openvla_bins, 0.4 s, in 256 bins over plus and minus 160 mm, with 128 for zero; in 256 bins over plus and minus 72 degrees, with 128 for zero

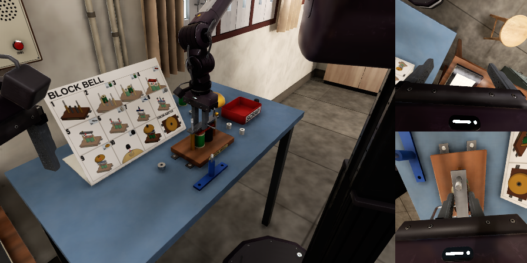R 8 -27 857, 0 83 56, -75 -37 55, 29. L -219 73 295, 0 83 56, -29 53 -79, 110. Base. Camera 1382, 0 -83 -56

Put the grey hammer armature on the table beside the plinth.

129 124 126 128 128 128 37 128 128 128 128 128 128 255 128 128 128
